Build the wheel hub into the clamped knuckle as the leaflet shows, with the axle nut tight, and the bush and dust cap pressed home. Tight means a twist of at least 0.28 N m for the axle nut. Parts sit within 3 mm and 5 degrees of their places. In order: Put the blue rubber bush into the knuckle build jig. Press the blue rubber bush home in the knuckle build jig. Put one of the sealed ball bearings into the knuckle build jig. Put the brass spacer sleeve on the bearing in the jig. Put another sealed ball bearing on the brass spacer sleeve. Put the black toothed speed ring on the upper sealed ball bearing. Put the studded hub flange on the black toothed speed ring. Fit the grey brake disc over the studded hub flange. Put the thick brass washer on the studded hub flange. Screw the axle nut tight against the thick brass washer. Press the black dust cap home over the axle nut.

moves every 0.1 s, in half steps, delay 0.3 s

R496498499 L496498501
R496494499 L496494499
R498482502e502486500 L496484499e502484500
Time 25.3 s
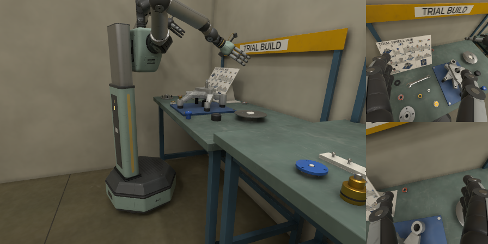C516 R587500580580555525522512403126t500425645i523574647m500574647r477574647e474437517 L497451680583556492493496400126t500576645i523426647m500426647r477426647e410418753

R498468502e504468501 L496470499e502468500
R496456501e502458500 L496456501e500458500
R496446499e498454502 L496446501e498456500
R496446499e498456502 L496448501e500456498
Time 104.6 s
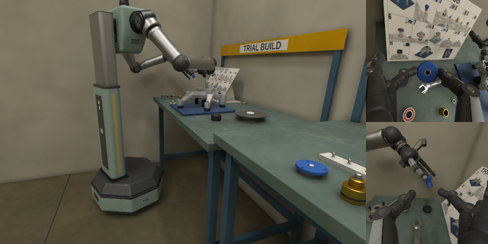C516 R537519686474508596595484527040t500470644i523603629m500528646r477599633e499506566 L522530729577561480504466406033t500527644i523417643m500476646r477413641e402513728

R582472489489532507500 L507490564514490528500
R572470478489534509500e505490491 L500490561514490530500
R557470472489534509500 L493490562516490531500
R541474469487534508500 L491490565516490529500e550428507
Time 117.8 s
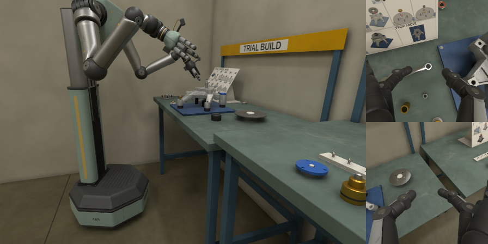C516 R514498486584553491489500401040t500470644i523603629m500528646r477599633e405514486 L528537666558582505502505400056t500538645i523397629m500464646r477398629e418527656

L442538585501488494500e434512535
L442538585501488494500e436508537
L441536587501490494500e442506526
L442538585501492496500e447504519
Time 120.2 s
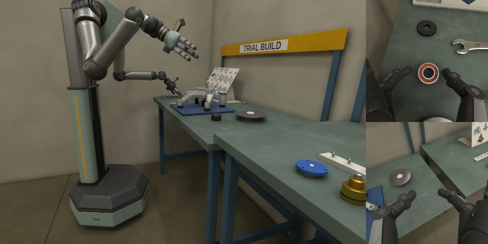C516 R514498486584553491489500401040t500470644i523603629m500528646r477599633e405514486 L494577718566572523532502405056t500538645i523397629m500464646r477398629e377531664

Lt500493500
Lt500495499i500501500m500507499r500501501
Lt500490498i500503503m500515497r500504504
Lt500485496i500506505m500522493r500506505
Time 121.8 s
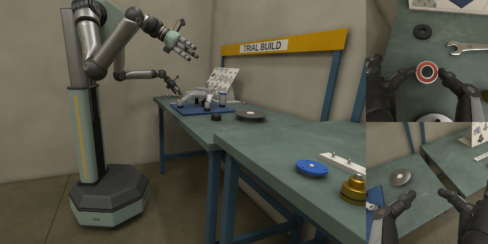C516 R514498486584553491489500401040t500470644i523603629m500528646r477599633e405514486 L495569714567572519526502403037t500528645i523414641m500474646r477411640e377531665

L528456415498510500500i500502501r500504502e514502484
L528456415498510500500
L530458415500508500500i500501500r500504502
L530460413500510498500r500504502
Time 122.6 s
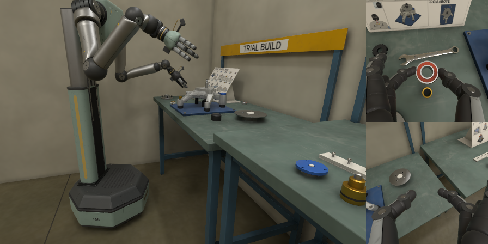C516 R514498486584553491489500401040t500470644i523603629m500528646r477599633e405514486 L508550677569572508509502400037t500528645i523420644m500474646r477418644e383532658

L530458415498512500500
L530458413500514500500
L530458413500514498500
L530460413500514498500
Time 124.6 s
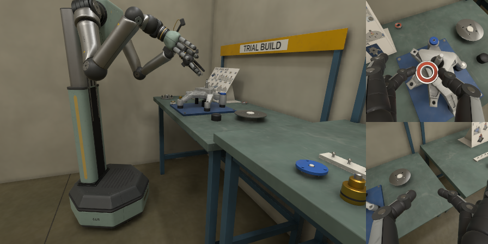C516 R514498486584553491489500401040t500470644i523603629m500528646r477599633e405514486 L531524614568572487480502402037t500528645i523422645m500474646r477422645e420526654

L533504466
L521512477e527484506
L512518488
L503522496
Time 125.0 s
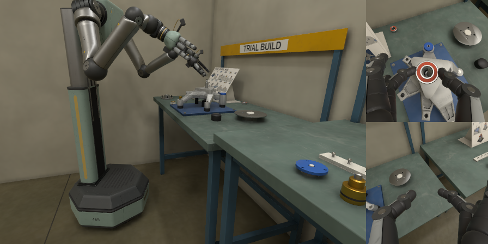C516 R514498486584553491489500401040t500470644i523603629m500528646r477599633e405514486 L539525606568572488480502402037t500528645i523422645m500474646r477422645e429522654

L498524500
L496532501
L498542502
L498548502
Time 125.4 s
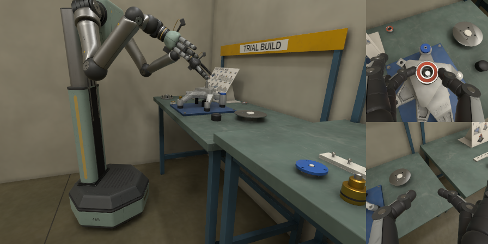C516 R514498486584553491489500401040t500470644i523603629m500528646r477599633e405514486 L540530604568572487480502402037t500528645i523422645m500474646r477422645e430521656

L497546504
L497536504
L497524504
L497512504
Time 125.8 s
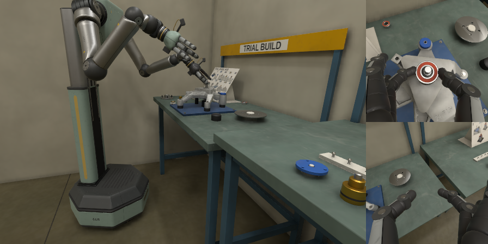C516 R514498486584553491489500401040t500470644i523603629m500528646r477599633e405514486 L540540604568572487480502402037t500529645i523422645m500474646r477422645e428522659

hold
hold
Lt500488497m500517495
Lt500496499m500506499
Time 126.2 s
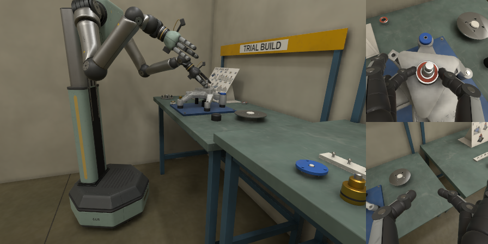C516 R514498486584553491489500401040t500470644i523603629m500528646r477599633e405514486 L540544604568572487480502402037t500529645i523422645m500474646r477422645e427523660

Lt500501500m500499500
L498498502
Lm500499500
L498496502
L498480502t500499500
L495464505500498498500
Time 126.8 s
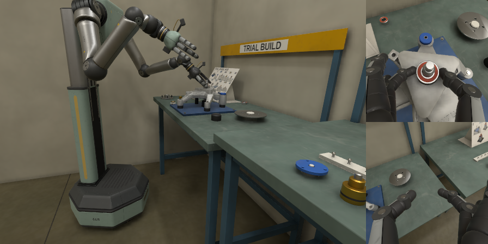C516 R514498486584553491489500401040t500470644i523603629m500528646r477599633e405514486 L540544604568572487480502402041t500531645i523422645m500473646r477422645e427523660

L484460524499494496500i500498499r500498499e497500520
L471468548497492494500i500487493m500499500r500488494
L458490571497492494500i500484491r500486492
L450512584499492494500i500486492r500486492
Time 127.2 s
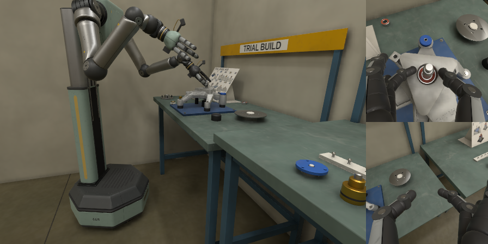C516 R514498486584553491489500401040t500470644i523603629m500528646r477599633e405514486 L540539605569572488481502402040t500531645i523422645m500472646r477422645e427522662

L445524589499494494500i500488492r500487491
L447526589499494494500i500492493r500490492e422510554
L447526588499492496500r500493494e421502556
L447528588499494496500i500496496e418498551
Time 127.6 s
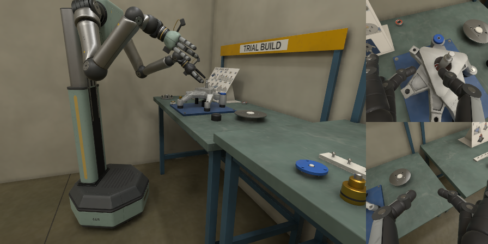C516 R514498486584553491489500401040t500470644i523603629m500528646r477599633e405514486 L531538620573568491487501401041t500530645i523406636m500472647r477407637e413526673

L445528587499500496500i500496497e412498538
L445528591501506496500e415496530
L447526589500512498500r500499499e424488536
L447526588500518500500i500496496e438476550
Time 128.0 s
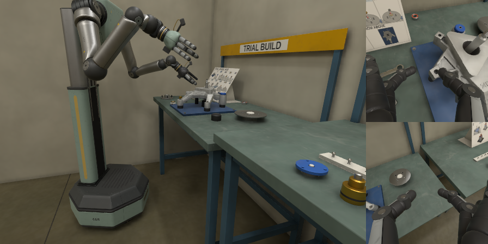C516 R514498486584553491489500401040t500470644i523603629m500528646r477599633e405514486 L520544639575565493491500400041t500530645i523403634m500472647r477399630e395526684

L447526589500520500500e445466559
L447528589500518500500i500496496e447460559
L449530588500518500500i500498498
L450534584500518500500
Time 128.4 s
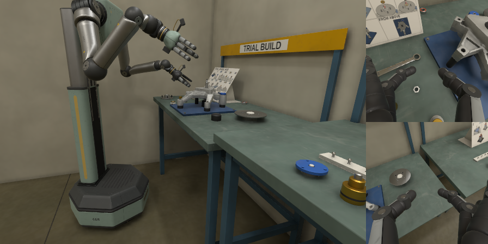C516 R514498486584553491489500401040t500470644i523603629m500528646r477599633e405514486 L509550658575564485480501402041t500530645i523401632m500472647r477398629e379521694

L457540573500522500500
L468542556500524500500
L484542530500518500500i500495496
L495538509500512500500
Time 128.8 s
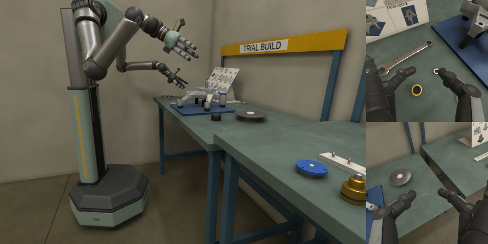C516 R514498486584553491489500401040t500470644i523603629m500528646r477599633e405514486 L498557677572564475467500406041t500530645i523402633m500472647r477397629e370513705

L498520500i500496496
Li500497497
Li500497497
L498498500
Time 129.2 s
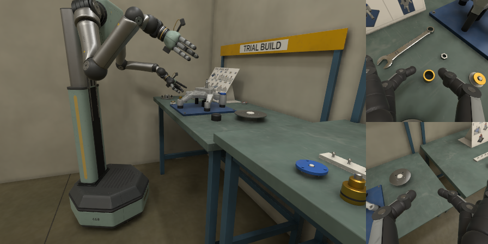C516 R514498487584553491489500401040t500470644i523603629m500528646r477599633e405514486 L495566682569564466455500411041t500530645i523400631m500472647r477397629e371511707

hold
hold
L500500498i500496496
hold
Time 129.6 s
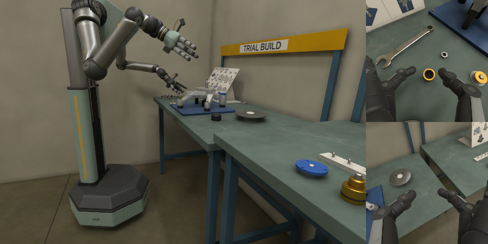C516 R514498486584553491489500401040t500470644i523603629m500528646r477599633e405514486 L495566682569564466455500410041t500530645i523400631m500472647r477397629e371511707

L498498498
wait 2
L499514496
L499530494
L499534494
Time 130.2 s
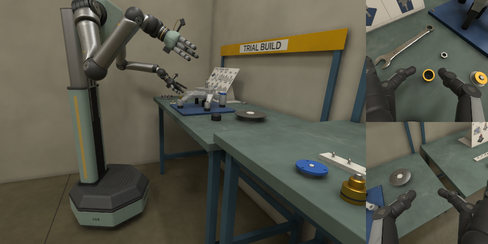C516 R514498486584553491489500401040t500470644i523603629m500528646r477599633e405514486 L495566682569564466455500410041t500530645i523400631m500472647r477397629e371511707

L499530496
L498524500
L498518500t500498500i500498498m500502500
L498510500t500494500m500505500
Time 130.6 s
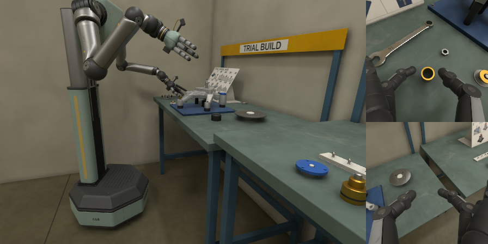C516 R514498486584553491489500401040t500470644i523603629m500528646r477599633e405514486 L495573681569564466455500411041t500530645i523400631m500472647r477397629e372513704

L498504500t500491500m500508500
Lt500495500i500497497m500505500
Lt500495500m500505500
Lt500501500m500505500
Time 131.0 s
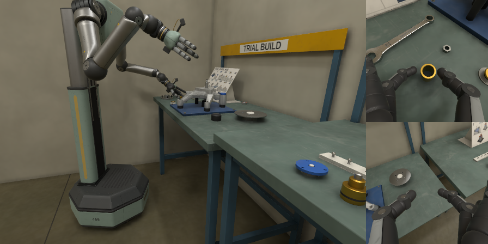C516 R514498486584553491489500401040t500470644i523603629m500528646r477599633e405514486 L495576681569564466455500411033t500526645i523401632m500476647r477397629e372514703

Lt500495498i500497497m500506498r500501501
Lt500490497i500500499m500514495r500505504
Lt500484494i500503502m500520491r500506505
Li500505504m500520492r500506505
Lt500485495i500504503m500521492r500506505
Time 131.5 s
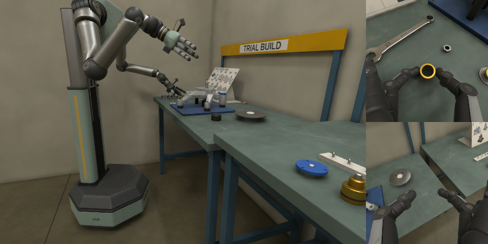C516 R514498486584553491489500401040t500470644i523603629m500528646r477599633e405514486 L495576681569564466455500410024t500523645i523402633m500481646r477399630e372514703

L498496500i500503502r500506505
L498480500r500507505
L498462498i500501500r500507504
L506446483500494500500r500507504
